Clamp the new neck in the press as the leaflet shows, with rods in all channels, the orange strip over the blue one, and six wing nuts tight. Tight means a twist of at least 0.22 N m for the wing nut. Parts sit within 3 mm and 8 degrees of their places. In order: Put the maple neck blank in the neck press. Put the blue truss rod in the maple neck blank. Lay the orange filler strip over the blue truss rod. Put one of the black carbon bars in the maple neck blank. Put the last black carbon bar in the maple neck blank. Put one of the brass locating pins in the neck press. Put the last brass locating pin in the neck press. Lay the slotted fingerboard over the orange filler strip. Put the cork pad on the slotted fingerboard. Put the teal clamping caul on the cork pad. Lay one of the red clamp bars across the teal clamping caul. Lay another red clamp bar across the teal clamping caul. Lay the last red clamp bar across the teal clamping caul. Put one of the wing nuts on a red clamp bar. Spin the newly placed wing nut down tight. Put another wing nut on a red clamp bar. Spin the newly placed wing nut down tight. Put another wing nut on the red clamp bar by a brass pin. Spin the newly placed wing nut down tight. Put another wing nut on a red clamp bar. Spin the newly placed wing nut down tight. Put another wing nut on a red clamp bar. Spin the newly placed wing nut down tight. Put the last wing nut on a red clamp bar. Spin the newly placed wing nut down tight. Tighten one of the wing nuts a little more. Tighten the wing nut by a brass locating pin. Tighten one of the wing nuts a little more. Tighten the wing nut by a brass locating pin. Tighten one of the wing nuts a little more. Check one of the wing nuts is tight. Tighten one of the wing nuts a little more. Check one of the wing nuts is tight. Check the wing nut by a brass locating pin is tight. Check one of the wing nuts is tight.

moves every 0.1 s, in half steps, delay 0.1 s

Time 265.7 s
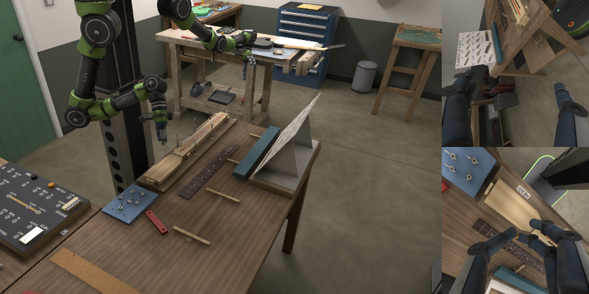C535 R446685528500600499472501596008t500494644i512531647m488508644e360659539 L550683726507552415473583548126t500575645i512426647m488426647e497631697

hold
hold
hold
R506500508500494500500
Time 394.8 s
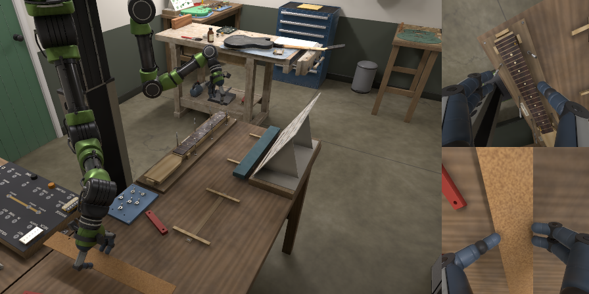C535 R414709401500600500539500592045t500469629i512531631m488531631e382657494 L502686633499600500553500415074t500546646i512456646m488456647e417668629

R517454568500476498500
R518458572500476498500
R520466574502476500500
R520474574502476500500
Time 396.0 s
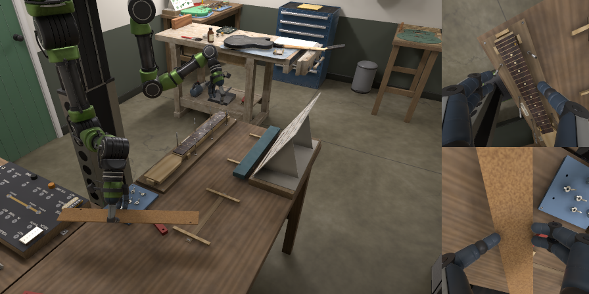C535 R424697435500600499499501600045t500469629i512531631m488531631e374666518 L502686633499600500553500415074t500546646i512456646m488456647e417668629

R519492570502478500500
R518494572500478500500
R520494574500478498500
R520494574500476498500
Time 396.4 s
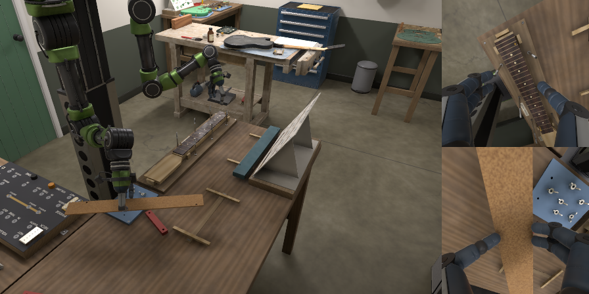C535 R427696447500600500486500599045t500469629i512531631m488531631e370667524 L502686633499600500553500415074t500546646i512456646m488456647e417668629

R520494576500476500500
R520496576502476500500
R520496576502476500500
R520496576502476498500
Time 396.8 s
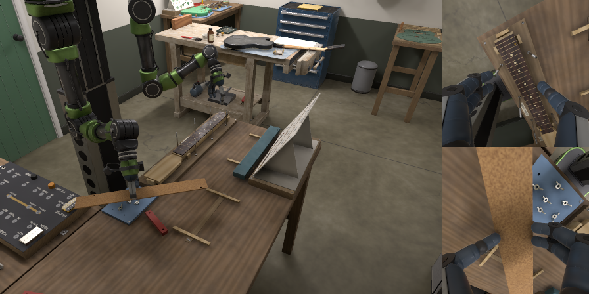C535 R431695460500600500472500596045t500469629i512531631m488531631e365668530 L502686633499600499553500415074t500546646i512456646m488456647e417668629

R520496576500476498500
R521498579500476500500
R519498580500476500500
R518498582502478500500
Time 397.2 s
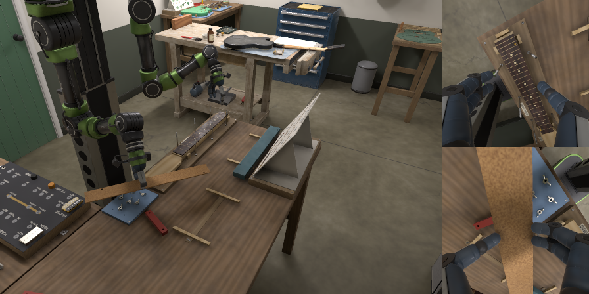C535 R434695473500600499459500591045t500469629i512531631m488531631e360667534 L502686633499600499553500415074t500546646i512456646m488456647e417668629

R520498583502478498500
R522498583502476498500
R522498585500476498500
R519500586500476500500
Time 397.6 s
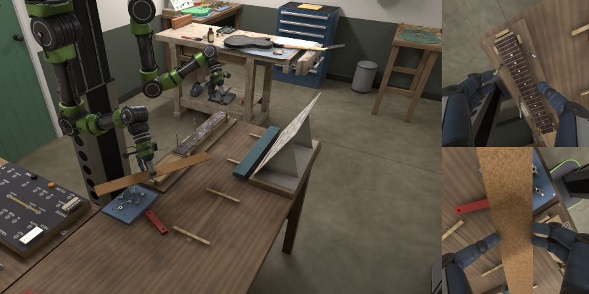C535 R438694487500600500447500585045t500469629i512531631m488531631e355667535 L502686633499600499553500415074t500546646i512456646m488456647e417668629

R520500591502476500500
R522500593502476500500
R524500594502476498500
R524500594502478498500
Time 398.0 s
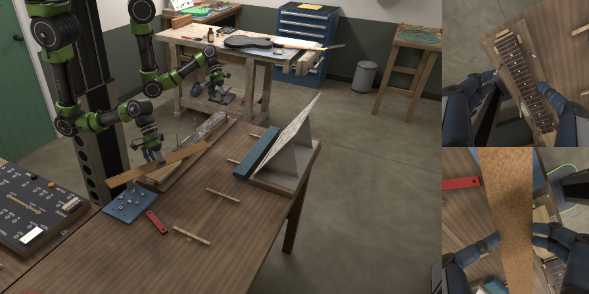C535 R442695502499600499436500577045t500469629i512531631m488531631e352667535 L502686633499600499553500415074t500546646i512456646m488456647e417668629

R524500594502478498500
R524500594502476500500
R523500596500476500500
R525500596500476500500
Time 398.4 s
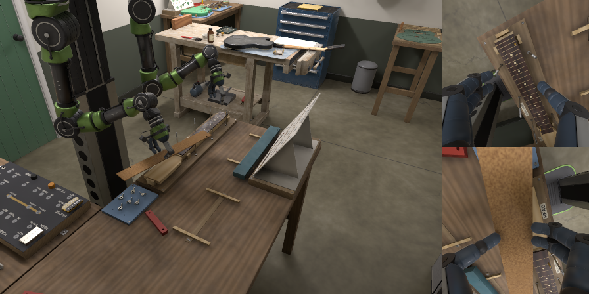C535 R447695517500600500426500567045t500469629i512531631m488531631e352667532 L502686633499600499553500415074t500546646i512456646m488456647e417668629

R528500595502476498500
R532500593502478498500
R534500594502480498500
R538502595502484500500
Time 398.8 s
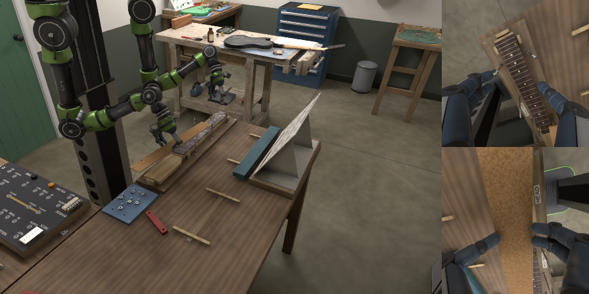C535 R452695533500600499418500557045t500469629i512531631m488531631e356667531 L502686633499600499553500415074t500546646i512456646m488456647e417668629

R539502597502490500500
R539500597502492498500
R539498597
R541496598502496498500
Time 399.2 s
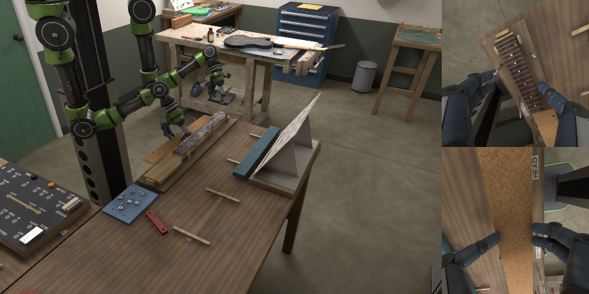C535 R459696550500600500414500551045t500469629i512531631m488531631e365668532 L502686633499600499553500415074t500546646i512456646m488456647e417668629

R542496596502496498500
R542496596
R540498593502494500500
R541498591
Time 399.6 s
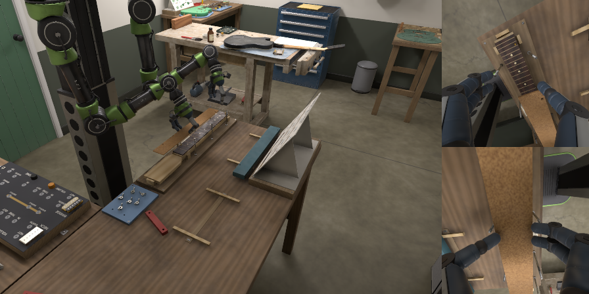C535 R466695566501600500413500550045t500469629i512531631m488531631e375667537 L502686634499600499553500415074t500546646i512456646m488456647e417668629

R543500592500496500500
R547500591500496498500
R547500589
R543500582
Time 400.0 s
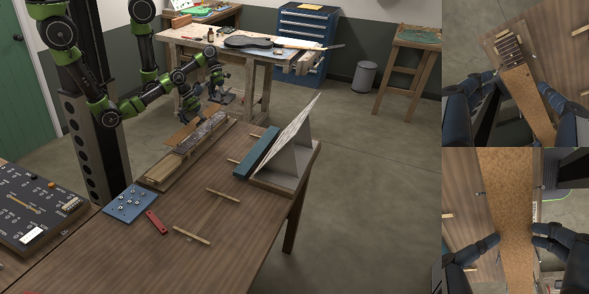C535 R474696581500600500412500547045t500469629i512531631m488531631e386664545 L502686634499600499553500415074t500546646i512456646m488456647e417668629

R533500569502500498500
R525500553
R513498532
hold
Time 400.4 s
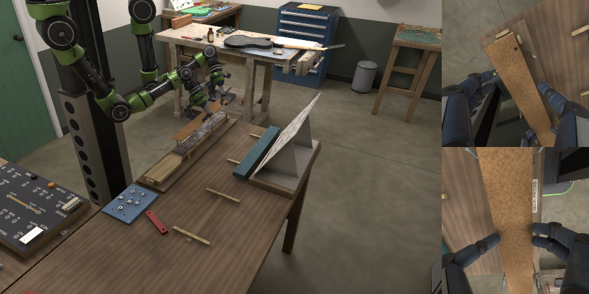C535 R480696593500600500412500547045t500469629i512531631m488531631e394660553 L502686634499600499553500415074t500546646i512456646m488456647e417668629

hold
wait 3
R497500497
hold
hold
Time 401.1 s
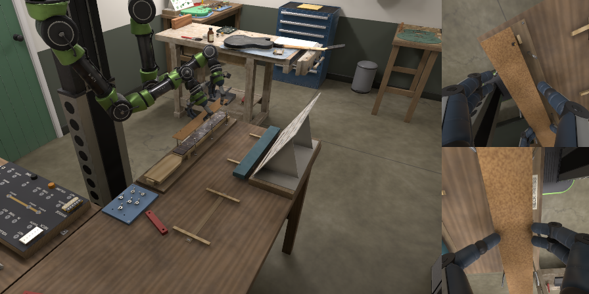C535 R480696594501600501412500547045t500469629i512531631m488531631e395659554 L502686634499600499553500415074t500546646i512456646m488456647e417668629

R497498497
hold
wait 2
R496502499
R498504500
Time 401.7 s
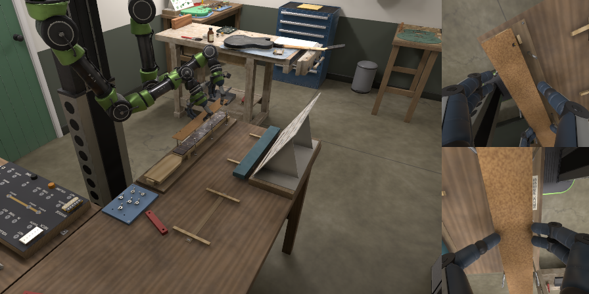C535 R480696593501600501412500547045t500469629i512531631m488531631e395659553 L502686634499600499553500415074t500546646i512456646m488456647e417668629

R498510500
R498514500
R497520497498500500500
R497524497
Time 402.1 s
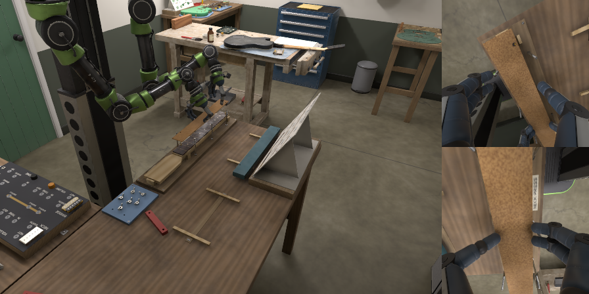C535 R480698593501600501412500547045t500469629i512531631m488531631e394659553 L502686634499600499553500415074t500546646i512456646m488456647e417668629

R496528499498500502500
R496530499
R498530500
R498530500500502500500
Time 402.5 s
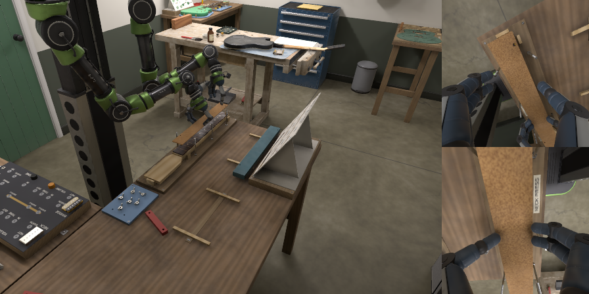C535 R480703593500600500412500547045t500469629i512531631m488531631e394660553 L502686634499600499553500415074t500546646i512456646m488456647e417668629

R498528498
R498524498
R498516500498500500500
R498510500
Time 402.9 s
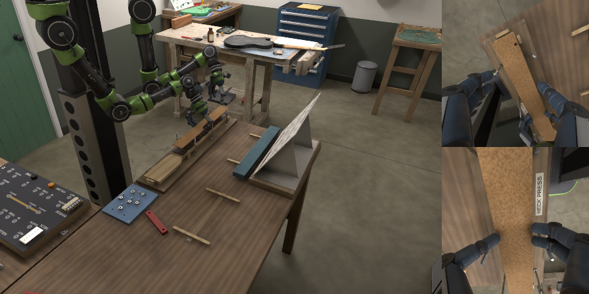C535 R480708593500600499412500548045t500469629i512531631m488531631e394660553 L502686634499600499553500415074t500546646i512456646m488456647e417668629

hold
hold
hold
R496500499
R494502499
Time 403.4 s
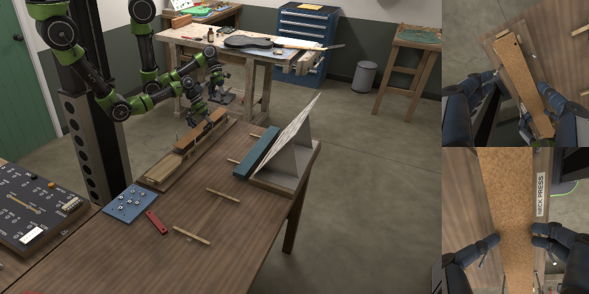C535 R480709593500600499412501548045t500469629i512531631m488531631e394660553 L502686634499600499553500415074t500546646i512456646m488456647e417668629

R494504499
R494506499
R496506499
R496508499
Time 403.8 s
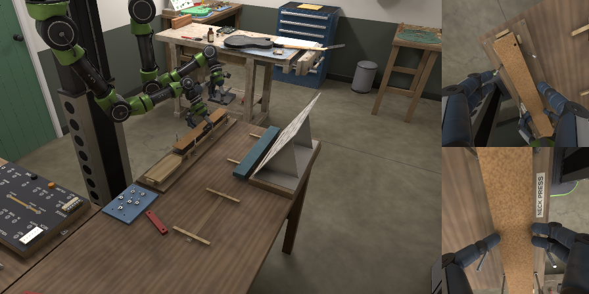C535 R480710593500600499412500548045t500469629i512531631m488531631e394660553 L502686634499600499553500415074t500546646i512456646m488456647e417668629

R498506500
R498506500
hold
hold
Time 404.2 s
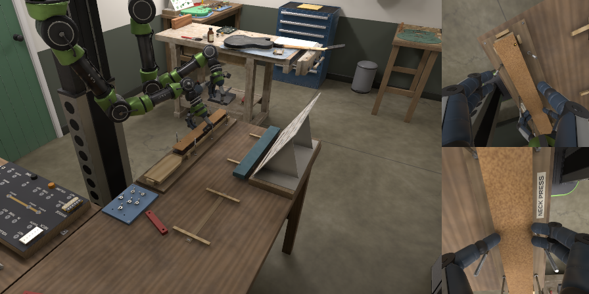C535 R480711593500600499412500548045t500469629i512531631m488531631e394660553 L502686634499600499553500415074t500546646i512456646m488456647e417668629

R496500499
hold
hold
hold
R498500500
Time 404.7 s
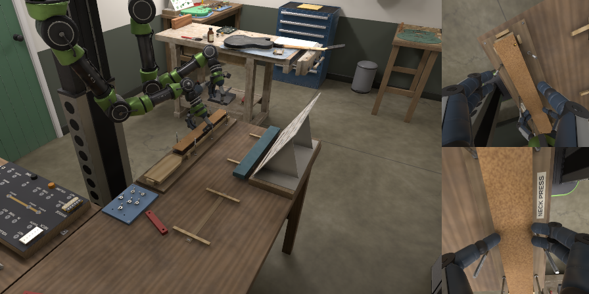C535 R480711593500600499412500548045t500469629i512531631m488531631e393660553 L502686634499600499553500415074t500546646i512456646m488456647e417668629

R500500500
R500502500502500500500
R500504500
R498506500502500498500
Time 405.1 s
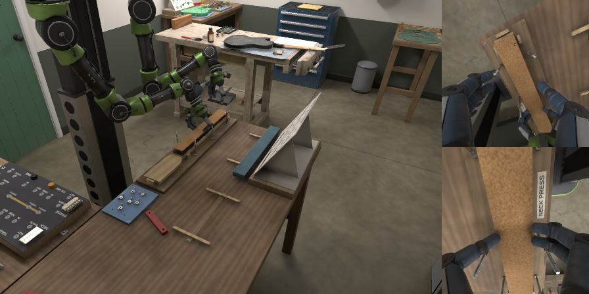C535 R480712593500600499412500548045t500469629i512531631m488531631e394660553 L502686634499600499553500415074t500546646i512456646m488456647e417668629

R498506500
R498508500
R498506500502500498500
R498504500
